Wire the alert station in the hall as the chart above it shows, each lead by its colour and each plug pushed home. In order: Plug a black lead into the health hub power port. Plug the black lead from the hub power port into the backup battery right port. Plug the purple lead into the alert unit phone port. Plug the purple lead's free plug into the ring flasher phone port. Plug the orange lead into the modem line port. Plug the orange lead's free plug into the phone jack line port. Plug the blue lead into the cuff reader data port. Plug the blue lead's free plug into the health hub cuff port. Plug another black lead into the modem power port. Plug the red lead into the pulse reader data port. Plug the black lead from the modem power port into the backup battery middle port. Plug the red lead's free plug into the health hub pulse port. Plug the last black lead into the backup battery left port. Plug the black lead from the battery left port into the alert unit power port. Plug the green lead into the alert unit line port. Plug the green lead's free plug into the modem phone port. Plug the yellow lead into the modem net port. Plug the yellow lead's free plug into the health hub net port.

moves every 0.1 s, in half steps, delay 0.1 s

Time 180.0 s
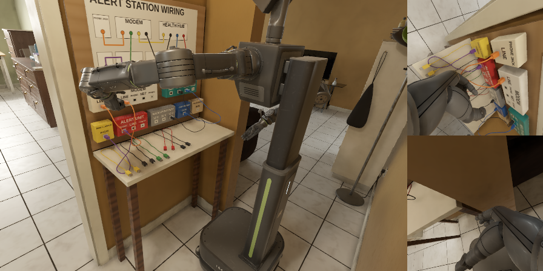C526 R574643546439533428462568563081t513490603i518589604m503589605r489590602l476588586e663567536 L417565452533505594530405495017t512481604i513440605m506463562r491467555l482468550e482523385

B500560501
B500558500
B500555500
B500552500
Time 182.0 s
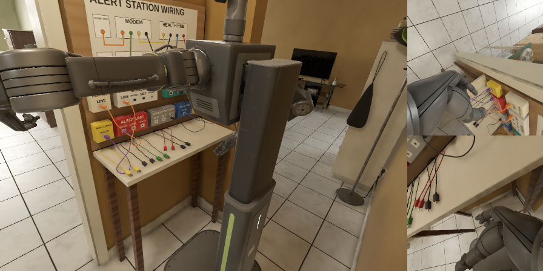C526 R529643496439533428462568563081t513490603i518589604m503589605r489590602l476588586e616567484 L372565401533505594530405495017t512481604i513440605m506463562r491467555l482468550e434523332

L524512522500514504500
L548528546501528511500
L574542569501544517500
L591550581503552521500
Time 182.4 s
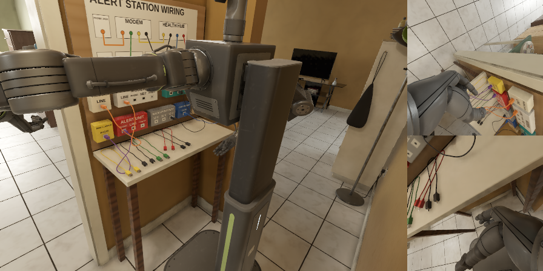C526 R529643496439533428462568563081t513490603i518589604m503589605r489590602l476588586e616567484 L377569406542506590533406491017t512481604i513440605m506463562r491467555l482468550e434524332

L604554586508558521500
L613554586511560519500
L619554584516562519500
L622552582517562518500
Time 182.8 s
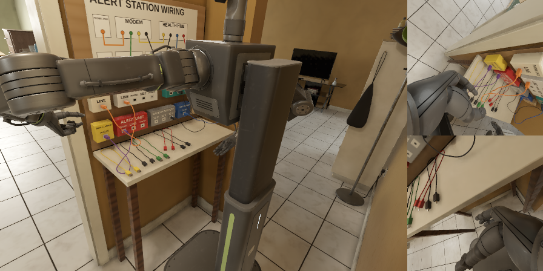C526 R529643496439533428462568563081t513490603i518589604m503589605r489590602l476588586e616567484 L397579421571510570539412473017t512481604i513440605m506463562r491467555l482468550e429526336

L625552578522560518500
L628550575524558518500
L631548571527558516500
L634546570531556514500e462542564
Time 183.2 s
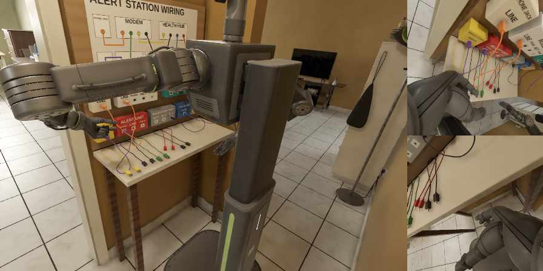C526 R529643496439533428462568563081t513490603i518589604m503589605r489590602l476588586e616567484 L420589435591512540533422448017t512481604i513440605m506463562r491467555l482468550e422532344

L635546567535556514500
L637544566537554513500
L639542565539554513500
L641540564543554511500e480572598
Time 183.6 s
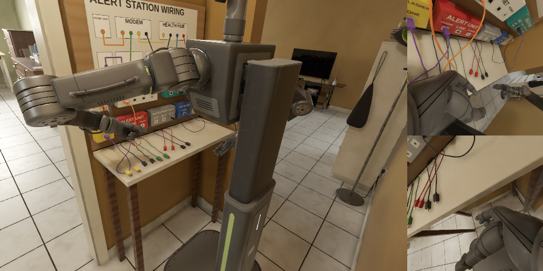C526 R529643496439533428462568563081t513490603i518589604m503589605r489590602l476588586e616567484 L445597446598515509516438423017t512481604i513440605m506463562r491467555l482468550e416540357

L641538564547554511500e487574608
L641536566549556510500
L638534572554556512500
L630532580557558513500
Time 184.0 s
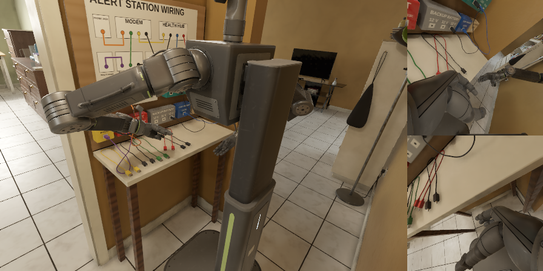C526 R529643496439533428462568563081t513490603i518589604m503589605r489590602l476588586e616567484 L470604458595523480489464407017t512481604i513440605m506463562r491467555l482468550e413554376

L607538591559558517500e537566650
L577546603558556524500e547548657
L534560610553552533500e552530654
L498570614548548537500e559514645
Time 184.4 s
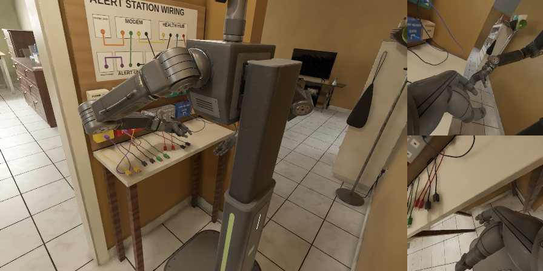C526 R529643496439533428462568563081t513490603i518589604m503589605r489590602l476588586e616567484 L487613475579545459457494410017t512481604i513440605m506463562r491467555l482468550e418567403

L471568602539540537500
L459558588530532535500
L456546567521524530500
L459536548516518525500
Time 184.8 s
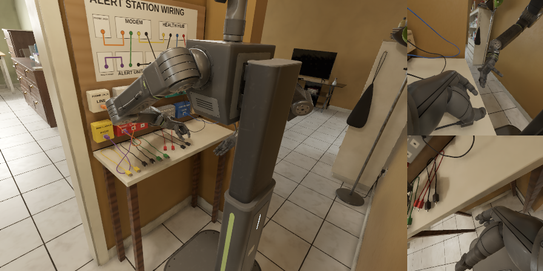C526 R529643496439533428462568563081t513490603i518589604m503589605r489590602l476588586e616567484 L482626492556569455436502423017t512481604i513440605m506463562r491467555l482468550e429569426

L471522527
L485510511506504508500
hold
hold
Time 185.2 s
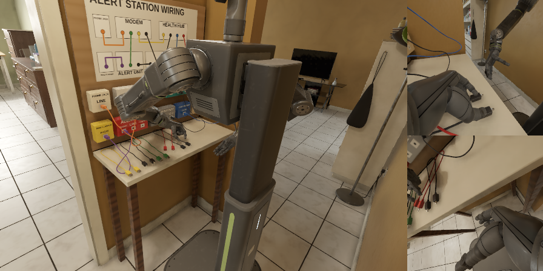C526 R529643496439533428462568563081t513490603i518589604m503589605r489590602l476588586e616567484 L477630498547576455431501428017t512481604i513440605m506463562r491467555l482468550e434568434

hold
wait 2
L498498496
L497498495
hold
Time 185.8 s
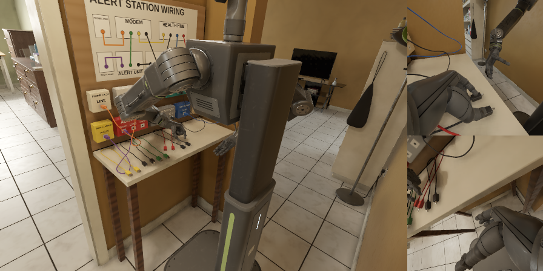C526 R529643496439532428462568563081t513490603i518589604m503589605r489590602l476588586e616567484 L477630498547577456431500428017t512481604i513440605m506463562r491467555l482468550e434568434

hold
hold
L515510508499496498500
L531520519497494499500
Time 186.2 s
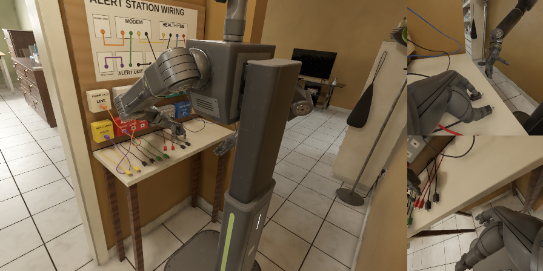C526 R529643496439533428462568563081t513490603i518589604m503589605r489590602l476588586e616567484 L477630498547577456431500428017t512481604i513440605m506463562r491467555l482468550e433568434

L543526526497490499500
L541526527497490499500
L526528519
L511528508
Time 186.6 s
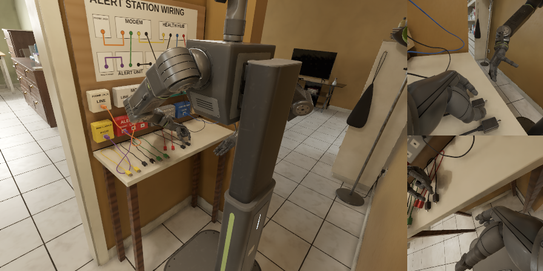C526 R529643496439533428462568563081t513490603i518589604m503589605r489590602l476588586e616567484 L484635503550575457435500424017t512481604i513440605m506463562r491467555l482468550e440571438

L501522502
L499514498t500498500i499501500
L500508496t500496500i499504500
hold
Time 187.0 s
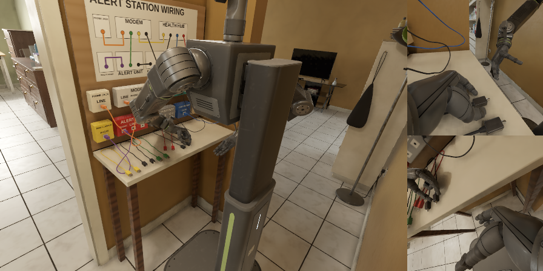C526 R529643496439533428462568563081t513490603i518589604m503589605r489590602l476588586e616567484 L484639503551575457435500424016t512480604i513440605m506463562r491467555l482468550e445572441

L503502496t500497500i500504500
Lt500497500i500504500
L503500496t500497500i500504500
Lt500497500i500504500
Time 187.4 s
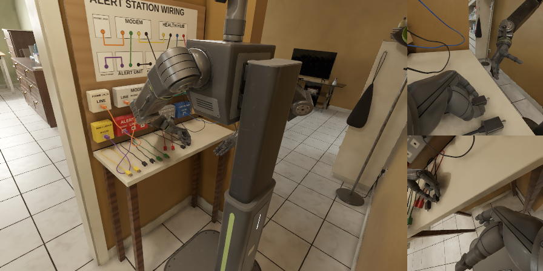C526 R529643496439533428462568563081t513490603i518589604m503589605r489590602l476588586e616567484 L485639503550575457435500424009t513476604i513445605m506463562r491467555l482468550e445573441

L502496495t500497500i501504500
L500492496t500497500i501504500
L500484496i500503499e483490497
L499474498t501490497i501510497m500500498r500499498l500499499
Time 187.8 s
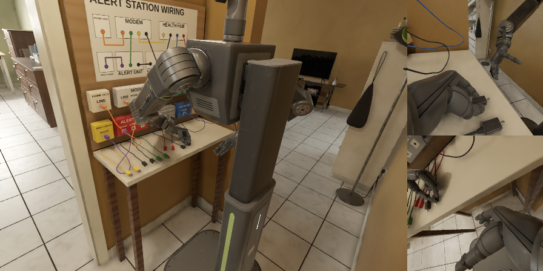C526 R529643496439532428462568563081t513490603i518589604m503589605r489590602l476588586e616567484 L485639503550575457435500424006t513474605i513448606m506463562r491467555l482468550e445573440

L499462498t502483494i503516494m500500497r500500497l501500498
L499458498t502482493i503517493l501500498
L499468498t502481493i503518492m500500497r500500498l501500498
L499484498r500500498l501500498
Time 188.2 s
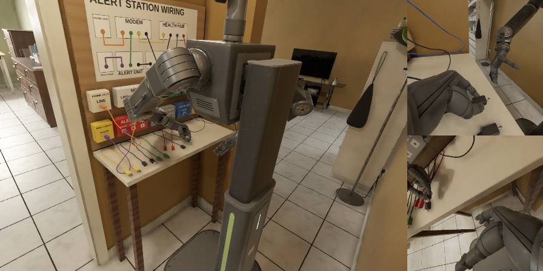C526 R529643496439532428462568563081t513490603i518589604m503589605r489590602l476588586e616567484 L485632503550575457435500424004t513472604i513449605m506463559r492467553l483467548e440570439

Li503518493m500500497r500500498
Lr500500498l500500498
hold
L500496496501502502500m500500498r500500498l500500498
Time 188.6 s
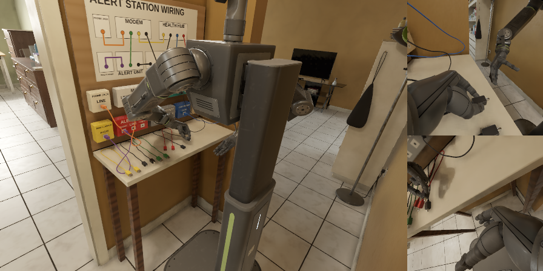C526 R529643496439532428462568563081t513490603i518589604m503590605r489590602l476588586e616567484 L485631503550575457435500424004t513472604i513449605m506463556r492467550l483467546e439569438

L494482487505514511500
L488462479510528522500
L482444466513544533500m500500498r500499499l500499499e453434509
L477434456518554542500
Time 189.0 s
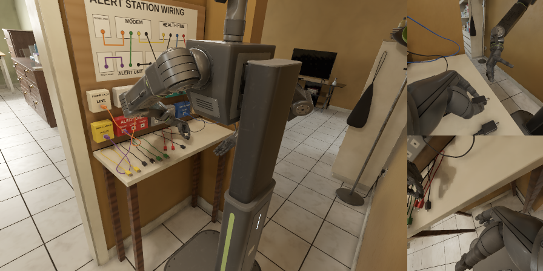C526 R529643496439532428462568563081t513490603i518589604m503589605r489590602l476588586e616567484 L483627501539581455428497431004t513472604i513449605m506463555r492467549l482467544e436567438

L473426453518562549500
L472424455519564551500
L472432458519566551500r500499499l500499499
L468446460519568551500e488414521
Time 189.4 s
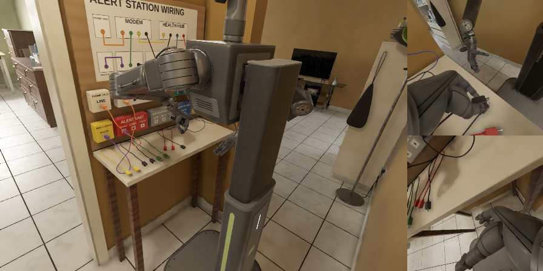C526 R529643496439532428462568563081t513490603i518589604m503589605r489590602l476588586e616567484 L477615493495591459411478461004t513472604i513449605m506463553r492466548l482466544e427551440

L463468460517570550500e497424521
L457486460513570547500e503436521
L453498467511574543500r499499499
L452498478513576538500
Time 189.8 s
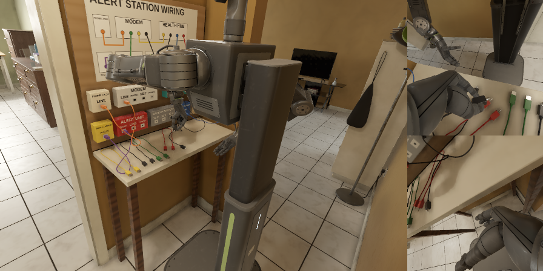C526 R529643496439532428462568563081t513490603i518589604m503589605r489590602l476588586e616567483 L469610487454587480412453496004t513472604i513449605m506463553r492465547l482465543e425537443

L455492493517578532500
L457484502519580526500
L461476512518580525500
L466468516518580520500e491452491
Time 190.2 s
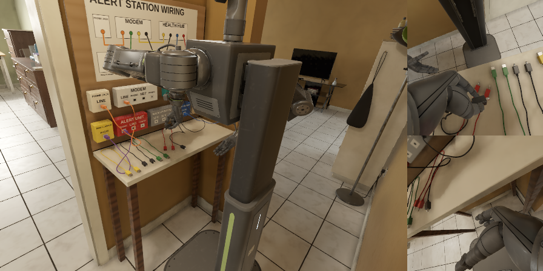C526 R529643496439532428462568563081t513490603i518589604m503589605r489590602l476588586e616567484 L460608487437576517430435530004t513472604i513449605m506463553r491464547l482465543e424530443

L469462519516582519500
L470456521516582519500
L470452521512580521500
L471450523512580521500
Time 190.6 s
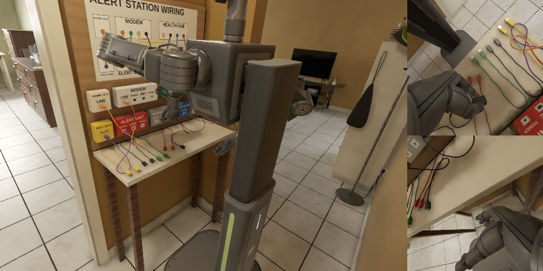C526 R529643496439532428462568563081t513490603i518589604m503589605r489590602l476588586e616567484 L454601493447564556461424552004t513472604i513449605m506463553r491464547l482465543e422521440

L472448524511580524500e482456466
L472446524510580526500e477468460
L474442525509578529500e482464462
L476444529510574531500
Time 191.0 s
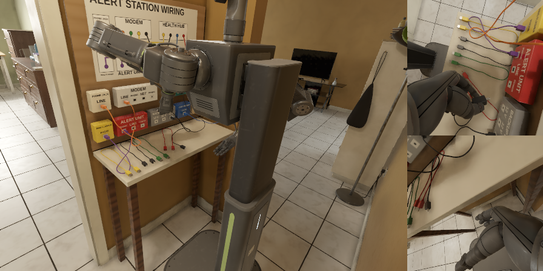C526 R529643496439532428462568563081t513490603i518589604m503589605r489590602l476588586e616567484 L450591498474554580502417556004t513472604i513449605m506463553r491464547l482465543e419513434

L474452534509564529500
L470462540507552523500
L462480542504532514500
L457496540
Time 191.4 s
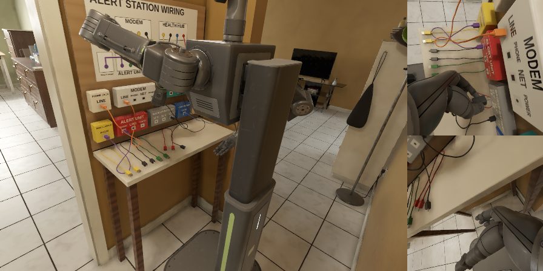C526 R529643496439532428462568563081t513490603i518589604m503589605r489590602l476588586e616567484 L446582505498548588536418545004t513472604i513449605m506463553r491464547l482465543e417506429

L467504524
hold
hold
hold
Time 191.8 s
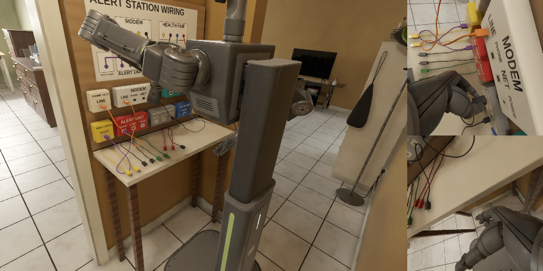C526 R529643496439533428462568563081t513490603i518589604m503589605r489590602l476588586e616567484 L440583510501547588538418544004t513472604i513449605m506463553r491464547l482465543e417506429

L501498497
L499498498502500499500
hold
hold
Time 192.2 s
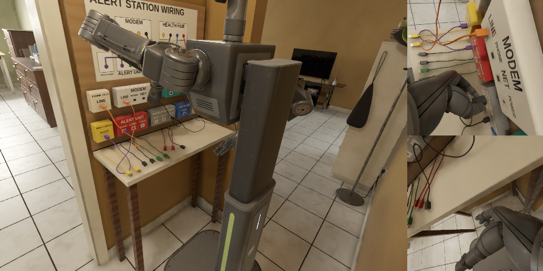C526 R529643496439532428462568563081t513490603i518589604m503589605r489590602l476588586e616567484 L440583510501547588538418543004t513472604i513449605m506463553r491464547l482465543e417506429

hold
L500498509497500499500
L498498523496498497500
L497498532496496497500
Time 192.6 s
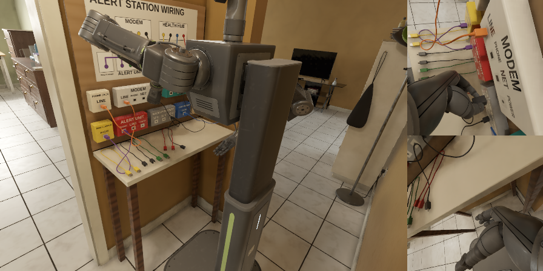C526 R529643496439533428462568563081t513490603i518589604m503589605r489590602l476588586e616567484 L440583511501548588537418544004t513472604i513449605m506463553r491464547l482465543e417506429

L496500533496496497500
L494498525
L492498515t503482493
L494498505
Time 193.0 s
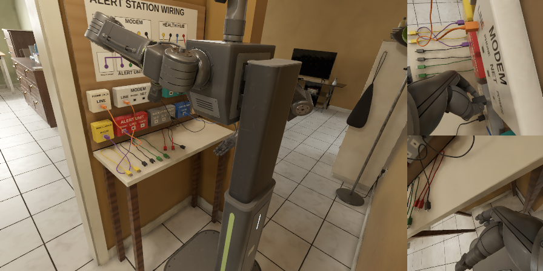C526 R529643496439532428462568563081t513490603i518589604m503589605r489590602l476588586e616567484 L439583517500549587535419546004t513472604i513449605m506463553r491464547l482465543e419507433

hold
hold
hold
hold
